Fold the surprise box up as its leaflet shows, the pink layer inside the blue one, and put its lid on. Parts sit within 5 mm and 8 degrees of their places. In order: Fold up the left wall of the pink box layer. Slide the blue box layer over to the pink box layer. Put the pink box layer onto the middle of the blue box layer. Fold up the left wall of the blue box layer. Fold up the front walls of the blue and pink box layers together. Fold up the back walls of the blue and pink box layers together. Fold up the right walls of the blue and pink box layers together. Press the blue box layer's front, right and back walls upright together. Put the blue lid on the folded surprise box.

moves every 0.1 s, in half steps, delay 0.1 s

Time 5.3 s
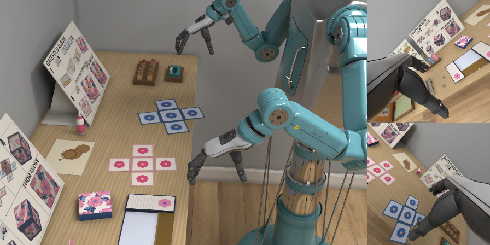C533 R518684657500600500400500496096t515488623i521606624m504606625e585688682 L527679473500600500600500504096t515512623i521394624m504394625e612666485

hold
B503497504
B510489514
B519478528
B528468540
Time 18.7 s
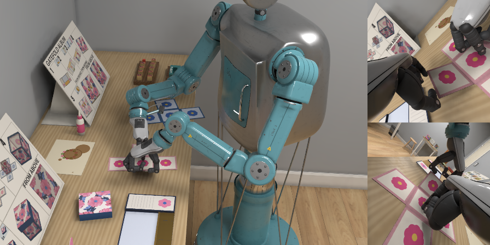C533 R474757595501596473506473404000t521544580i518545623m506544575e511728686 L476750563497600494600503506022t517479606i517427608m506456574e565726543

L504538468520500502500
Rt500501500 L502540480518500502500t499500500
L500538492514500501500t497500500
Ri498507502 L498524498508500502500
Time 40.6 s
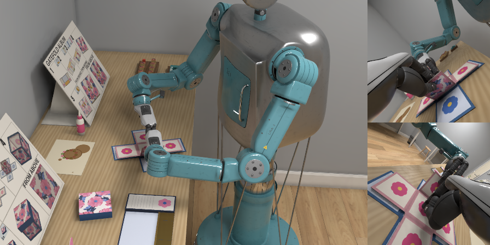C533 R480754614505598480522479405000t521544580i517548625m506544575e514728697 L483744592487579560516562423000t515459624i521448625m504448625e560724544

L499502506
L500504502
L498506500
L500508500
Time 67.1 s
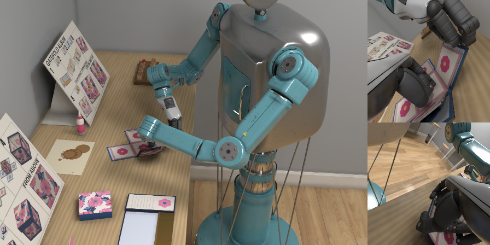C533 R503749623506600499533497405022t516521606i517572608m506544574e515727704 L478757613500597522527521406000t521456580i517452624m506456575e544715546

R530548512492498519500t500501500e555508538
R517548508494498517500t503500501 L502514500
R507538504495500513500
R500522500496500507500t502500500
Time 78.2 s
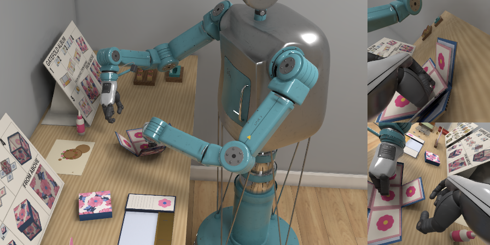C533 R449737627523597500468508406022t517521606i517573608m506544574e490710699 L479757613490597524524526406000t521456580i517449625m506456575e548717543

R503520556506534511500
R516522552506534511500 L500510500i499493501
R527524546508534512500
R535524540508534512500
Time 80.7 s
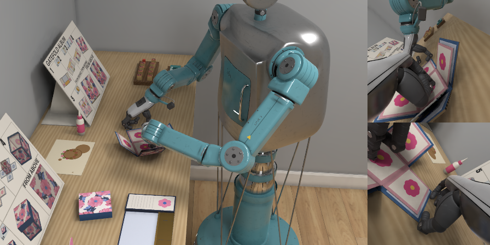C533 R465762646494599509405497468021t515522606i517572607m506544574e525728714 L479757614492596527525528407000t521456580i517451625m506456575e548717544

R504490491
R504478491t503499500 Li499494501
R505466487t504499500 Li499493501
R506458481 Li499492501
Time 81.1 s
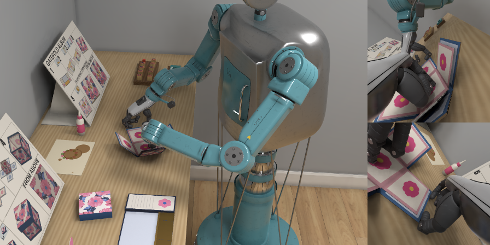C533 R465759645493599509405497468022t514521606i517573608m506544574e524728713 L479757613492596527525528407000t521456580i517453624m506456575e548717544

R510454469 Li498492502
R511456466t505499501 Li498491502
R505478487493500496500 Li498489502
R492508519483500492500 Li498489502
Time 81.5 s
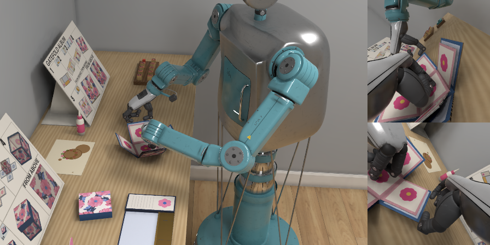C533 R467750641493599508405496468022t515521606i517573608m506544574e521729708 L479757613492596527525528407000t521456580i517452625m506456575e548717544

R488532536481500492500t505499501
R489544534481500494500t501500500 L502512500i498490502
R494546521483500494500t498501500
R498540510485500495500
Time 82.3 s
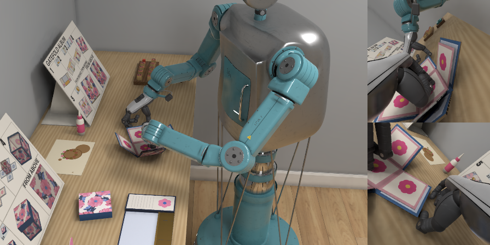C533 R465761647500599490405497468022t517521607i517573608m506544574e529726720 L479757613492596527525528407000t521456580i516448626m506456575e548717544

Li499496500
R498502498498500500500
R498504489495502497500 L502512500i499497500
R499502484491502496500
R501498484491500496500
R502494490490500498500
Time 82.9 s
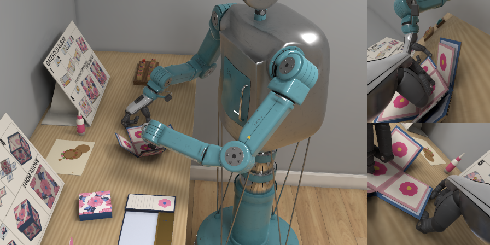C533 R465761645502599486405497469022t517521607i517573608m506544574e529727719 L479757613492596527525528407000t521456580i517449625m506456575e548717544

R501486494490500498500
R502476490489500496500
R504460478487500495500t500500499
R509450465483500494500 Li499496500
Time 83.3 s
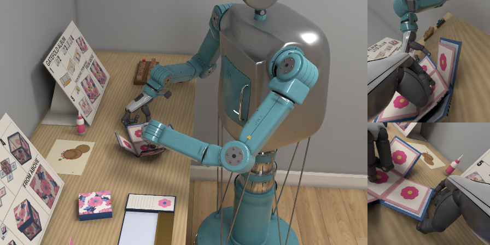C533 R466758643504598479405497470022t517521607i516573608m506544574e529726719 L479757613492596527525528407000t521456580i517449625m506456575e548717544

R514448452479498494500
R517454446479498492500
R518464444477500491500 Li499497500
R518472444479500494500
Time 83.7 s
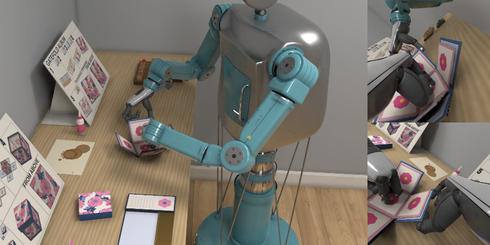C533 R469747634508593465405497470022t517521606i516573608m506544574e527728715 L479757613492596527525528407000t521456580i517449625m506456575e548717544

R515482448485500495500
R511492455491500496500t500500501
R509502467
R502502488500500500500
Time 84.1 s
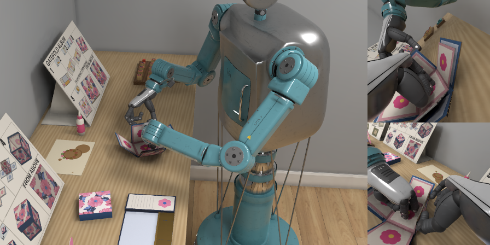C533 R472743623512588455405498470022t516521606i517573608m506544574e527731707 L479757613492596527525528407000t521456580i517449625m506456575e548717544

R496498518508500502500
R490490539504500501500
R489482543489500496500
R487476542473498490500
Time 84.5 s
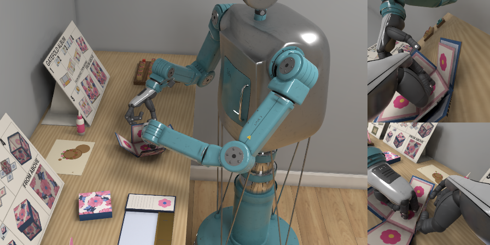C533 R472742625512589457405498470022t516521607i517573608m506544574e527730709 L479757613492596527525528407000t521456580i517449625m506456575e548717544

R482470547468498489500
R479474555466500489500
R479490563466500487500
R480506567466498487500 Li500497500
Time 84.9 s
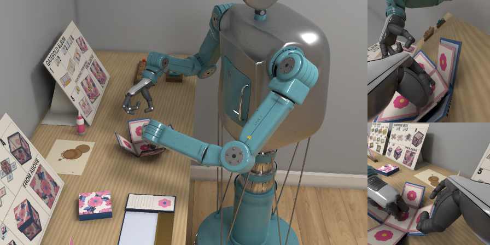C533 R469736634518577439405498470022t516521607i517573608m506544574e530726720 L479757613492596527525528407000t521456580i517449625m506456575e548717544

R480518569466498487500
R482530558466500487500
R487548532466502489500
R492558509466500489500
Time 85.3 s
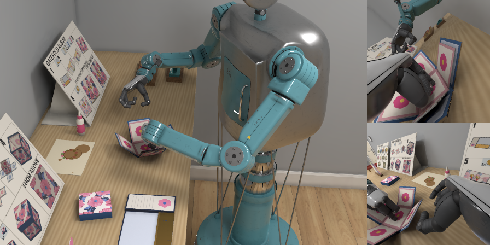C533 R465739647525558423405500469022t516521607i517573608m506544574e536721731 L479757613491596527525528407000t521456580i517449625m506456575e548717544

R499552496466498487500
R502536490471498490500
R504518493483500494500 Li499497500
hold
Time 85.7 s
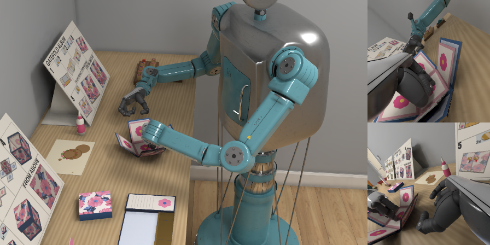C533 R464748647530536412405500468022t516521607i517573608m506544574e540726723 L479757613492596527525528407000t521456580i517450625m506456575e548717544

hold
hold
Ri500501500
Rt501493507i500510503m500502508
Rt501476514i500532507m498519530
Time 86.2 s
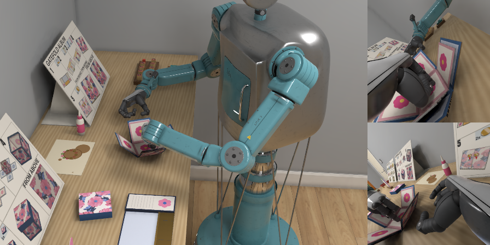C533 R465748647530534411405500469022t516521607i516573608m506544574e540727722 L479757613492596527525528407000t521456580i517449625m506456575e548717544

Rt500459509i502545502m498558539
Rt496453494i504538498m498580524
Ri505523494m500563505
Rt498482489i503512495
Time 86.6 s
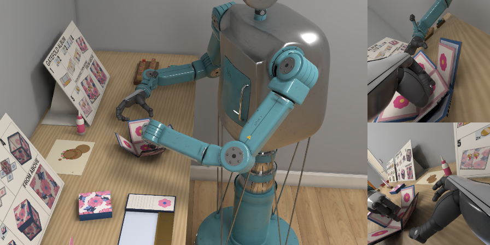C533 R465748647530534411405500469096t516482619i518617613m503595617e540727722 L479757613492596527525528407000t521456580i517450625m506456575e548717544

Rt501493494i502507496m500513494
hold
Rt504504505i502494506m500494507
Rt505505507i502494506m500491507
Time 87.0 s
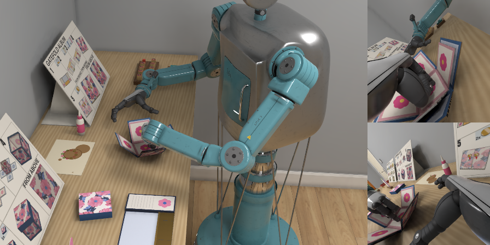C533 R465748647530534411405500469096t515464608i521629607m504629609e540727722 L479757613492596527525528407000t521456580i517450625m506456575e548717544

Rt505505506i502494506m500488507
Rt498504503i500494505m499489506
Ri500495505m499482504
Rt497501501i500497503m499482503
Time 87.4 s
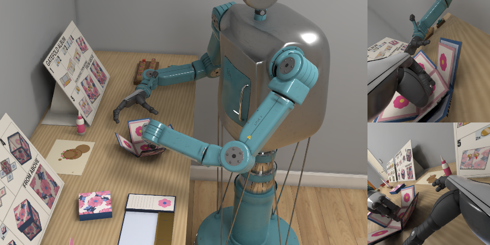C533 R465748647530534411405500469096t520470615i523622614m504617617e540727722 L479757613492596527525528407000t521456580i517450625m506456575e548717544

Ri500502500m500482502
Ri500505497m501482500
Ri500506497m501483499
Rm501483498
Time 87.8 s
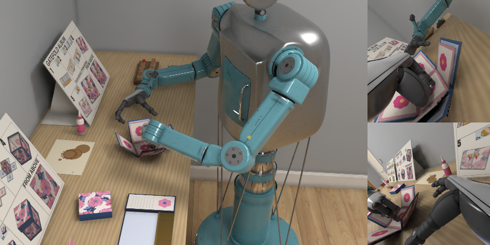C533 R465748647530534411405500469096t517474617i523622616m503594621e540727722 L479757613492596527525528407000t521456580i517450625m506456575e548717544

Rm500484496
Rm500484495
Rm500485494
Rm501486494
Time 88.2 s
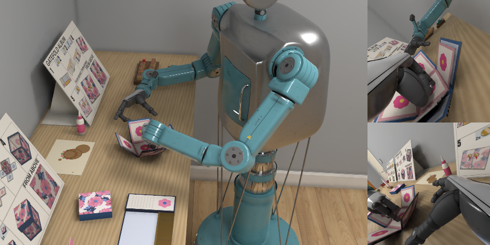C533 R465748647530534411405500469096t517474617i523626614m504572617e540727722 L479757613492596527525528407000t521456580i517450625m506456575e548717544

R502506490m501488494 L503512496499500496500
R505512476500500498500m501489495 L501512496500500490500
R510520463503500496500m500489496 L501512496500502488500
R511524457m500490496 L501514496502502488500
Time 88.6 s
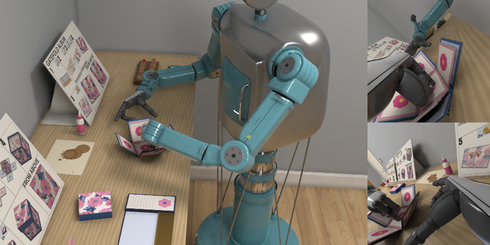C533 R465749645530534411405501469096t517474617i523626614m505556609e540728721 L479757613494596527526528408000t521456580i517449625m506456575e548717544

R514524454500500498500m500490495 L501514496502500490500
R514522454500500498500m501490494
R516516450501500496500m500490494 L502512498
R515508448m501492495
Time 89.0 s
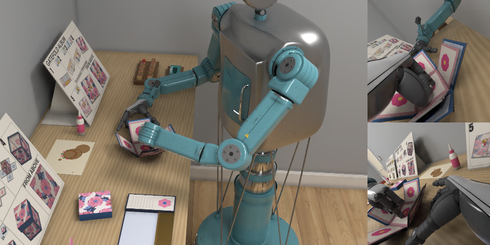C533 R468754635531534411405503468096t517474617i523626614m505543604e541730716 L478757613500595530527529408000t521456580i517449625m506456575e546717546

R514504454502500498500 Li500498500
R512504462502500498500m500498498
R510504471
R506502479
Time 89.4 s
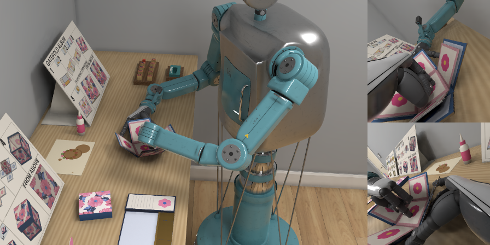C533 R471756626531535412405505468092t517473617i523626614m506535599e541732712 L478757613500596530527529408000t521456580i517449625m506456575e546717546

R505494487t500497498
R502482490500500502500t500496497
R501476494497500505500t501495497m500500501
R503474495496500507500t501498498i501500500m500501501 Li499497500
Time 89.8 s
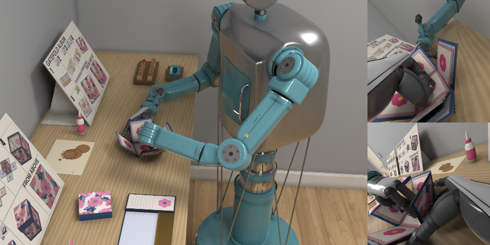C533 R472754623531535412405504468095t516470615i523626614m505535598e541732711 L478757613500596529527528408000t521456580i517450625m506456575e546717546

R503482496t500501501i502502498
R500492498500500502500t499504503i502504497m501501501
Rt499506504i503506495
hold
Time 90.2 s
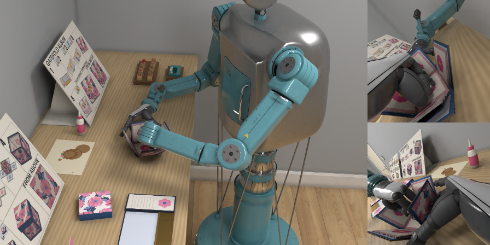C533 R473751622530534411405500468094t515471616i524626614m506535599e542732711 L478757613500596529527528408000t521456580i517450625m506456575e546717546

Rt499500500i499498501m499499499
Ri498498502m498499499
Rt501511505i497491506m499503507
Rt503520507i497484509m500506509
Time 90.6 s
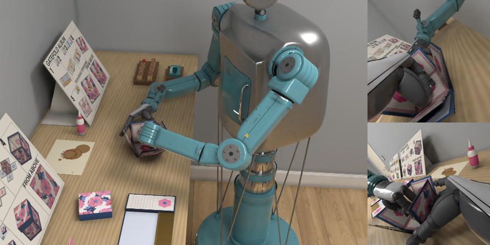C533 R473750622530534411405500468089t515476618i524625614m505535598e541732711 L478757613500596529527528408000t521456580i517450625m506456575e546717546

Rt503521506i498483508m500509510
Ri499482508m499509510
Ri499482506 Li499496501
Ri500481505m500501504
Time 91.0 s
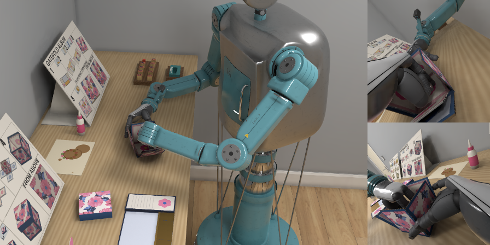C533 R473750622530534411405500468069t517491623i521609623m505542609e541732712 L478757613499596529527528408000t521456580i517451625m506456575e546716546

Ri500488503m501495499 Li499495501
Rt501507502i500494501m502491493
Rm501495493
Li499495501
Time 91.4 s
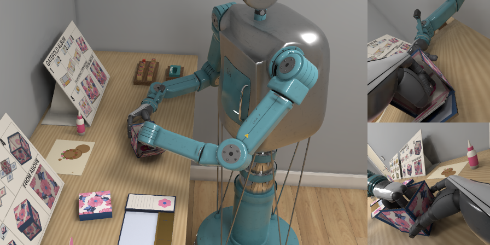C533 R472750622530534411405500468060t517493624i521597627m506538609e541732712 L478757613500596529527528408000t521456580i517451625m506456575e546716545

R500502498t500502500m500502500
Rt500501500
Rm500501501
hold
L502506498
L502498498i499494501
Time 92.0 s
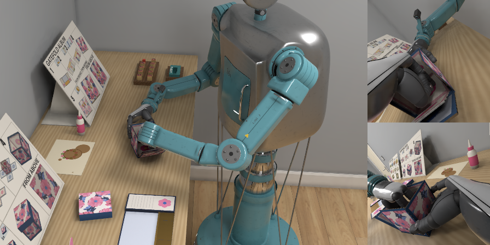C533 R472751622530534411405500469056t518496625i521597626m506538605e542732711 L478757613500596529527528408000t521456580i517451625m506456575e546716545

L501476494i499494501
L499454485
L499436475i500499500
L503430468i500502500e496472460
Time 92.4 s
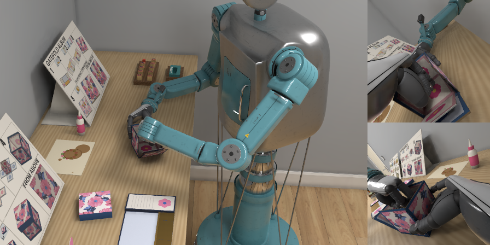C533 R473751622530534411405500468056t518496625i521596627m506538605e542732711 L479751611500596529527527408000t521456580i517449625m506456575e546715543

L507434458498496500500i500502500
L510442451498488500500
L502454441498478498500
L489468432496468497500
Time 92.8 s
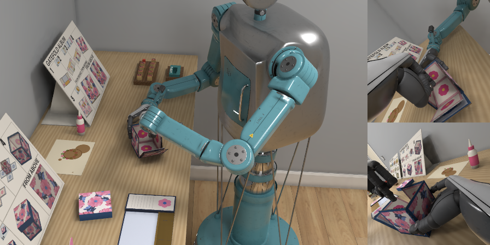C533 R473751622530534411405500468056t518496625i521596627m506538605e541732711 L480738602498596527533526409000t521456580i517453624m506456575e547710534

L476478430495462497500
L467486432495462497500
L461490431495462497500
L459496430496460497500
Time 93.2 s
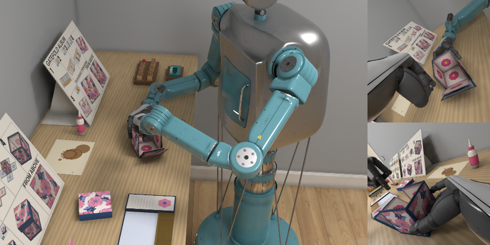C533 R473751622530534411405500468056t518496625i521596627m506538605e541732711 L474733587494597523556522420000t521456580i517453624m506456575e552707527

L460498428496460497500
L461502431495462497500
L461502433495462497500
L458504434495460497500
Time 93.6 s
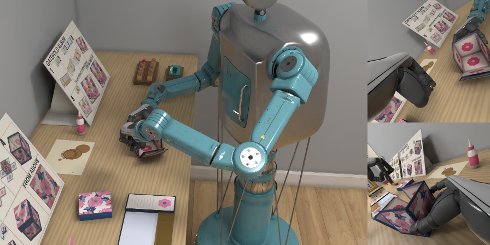C533 R473751622530534411405500468056t518496625i521596627m506538605e541732711 L466733572491598518577518439000t521456580i517453624m506456575e553705523

L456504434494460499500
L458506436494462499500
L458506436494462499500
L456506434495460497500
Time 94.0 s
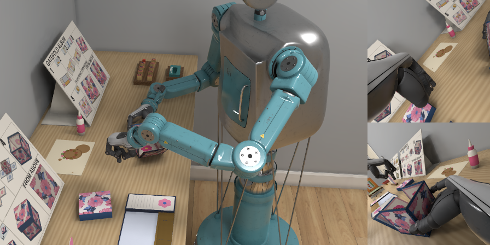C533 R473751622530534411405500468056t518496625i521596627m506538605e541732711 L457734558488599511591515462000t521456580i517453624m506456575e552704523

L459504432495460497500
L463504433492462498500
L462504435492462498500
L458502436495460497500
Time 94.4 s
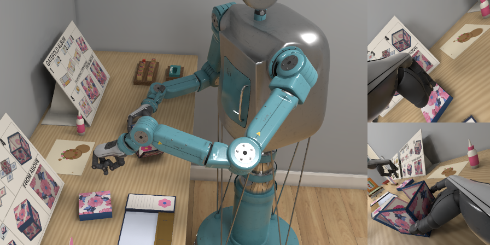C533 R473751622530534411405500468056t518496625i521596627m506538605e541732711 L449735544488599504599512489000t521456580i517453624m506456575e549702524

L462502447495460497500
L471502461494462499500
L486502481494474499500
hold
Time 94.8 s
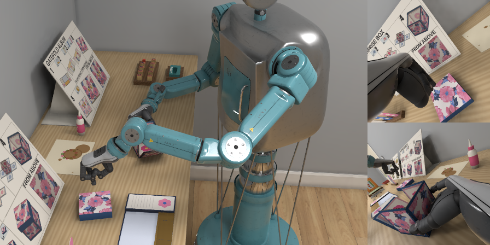C533 R473751622530534411405500468056t518495625i521595627m506538605e541732711 L442736534490599498598510516000t521456580i517453624m506456575e542700528

hold
L500502500
hold
hold
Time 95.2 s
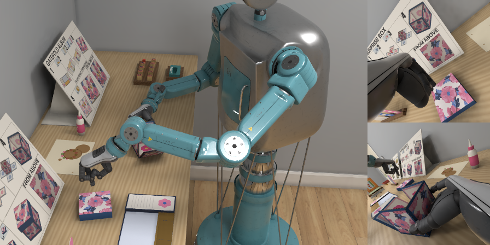C533 R473751622530534411405500468056t518495625i521595627m506538605e541732711 L442736533490599497598510518000t521456580i517453624m506456575e542700529

Lt500500501i499496501
Lt498501514i498476505m499498508
Lt497519536i497451501m498480530
Lt497548539i501431488m498443539
Lt495573516i501440480m499420524
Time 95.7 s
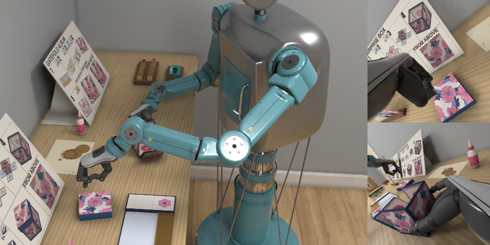C533 R473751622530534411405500468056t518495625i521595627m506538605e541732711 L442736533490599496598510518014t519463606i515421629m505447596e542700529

Lt499563493i504463480m500438504
Lt499535486i503484489m500469494
Lt499513489i504494495m500487494
Lt499504495
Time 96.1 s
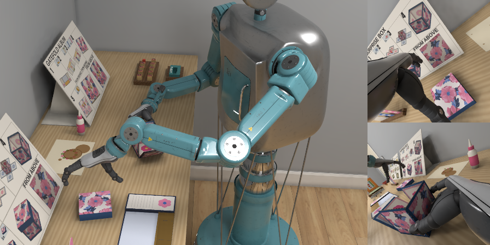C533 R473751622530534411405500468056t518495625i521595627m506538605e541732711 L442736533490599497598510518096t516534610i519372608m504375611e542700529

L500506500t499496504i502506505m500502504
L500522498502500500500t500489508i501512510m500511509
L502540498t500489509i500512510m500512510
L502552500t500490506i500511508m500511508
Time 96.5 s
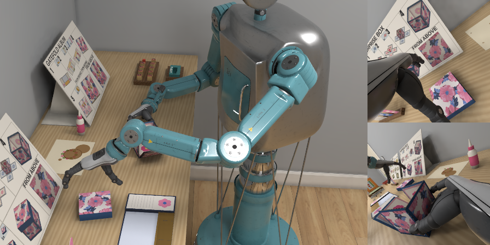C533 R473751622530534411405500468056t518495625i521595627m506538605e541732711 L442739533490599497598510518096t515529613i521378614m504378615e542700529

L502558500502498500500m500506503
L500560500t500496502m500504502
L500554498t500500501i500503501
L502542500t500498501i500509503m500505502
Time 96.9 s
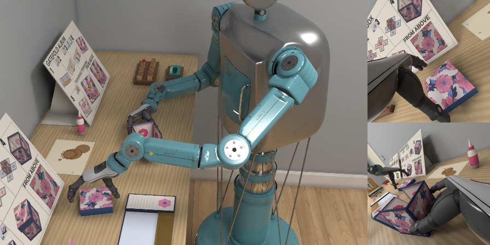C533 R473751622530534411405500468056t518495625i521595627m506538605e541732711 L442751533490600498598510519096t515520618i521387620m504386621e543704532

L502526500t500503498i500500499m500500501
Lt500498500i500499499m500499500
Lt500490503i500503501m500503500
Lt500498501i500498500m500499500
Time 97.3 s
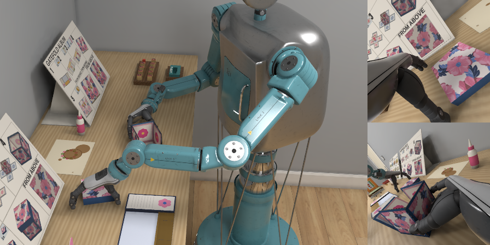C533 R473751622530534411405500468056t518495625i521595627m506538605e541732711 L442755533490600498598510519096t515520618i521389620m504387622e543706534

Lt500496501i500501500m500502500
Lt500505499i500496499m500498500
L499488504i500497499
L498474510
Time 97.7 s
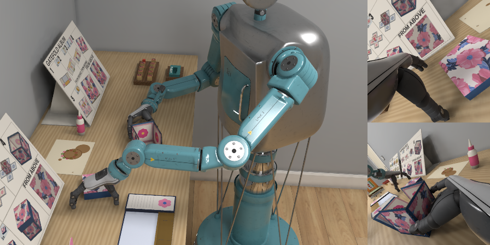C533 R473751622530534411405500468056t518495625i521595627m506538605e541732711 L442755533490600498598510519096t515517620i521388621m504388622e543706533

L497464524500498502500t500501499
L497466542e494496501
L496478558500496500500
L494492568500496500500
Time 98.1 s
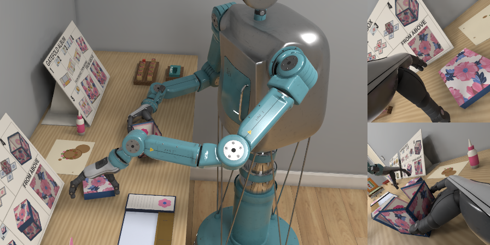C533 R473751622530534411405500468056t518495625i521595627m506538605e541732711 L442748539489599498597511520096t515519619i521387620m504387622e543705533

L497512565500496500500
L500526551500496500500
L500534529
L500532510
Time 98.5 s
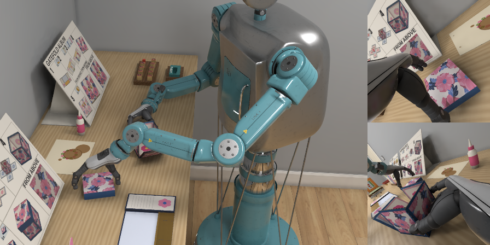C533 R473751622530534411405500468056t518495625i521595627m506538605e541732711 L441751551489599498597511523096t515519619i521387620m504387622e541708539

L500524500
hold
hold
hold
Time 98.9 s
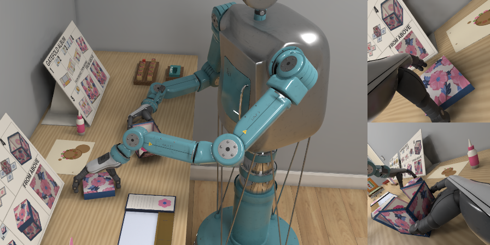C533 R473751622530534411405500468056t518495625i521595627m506538605e541732711 L441755552489599498597511523096t515519619i521387620m504387622e541709541

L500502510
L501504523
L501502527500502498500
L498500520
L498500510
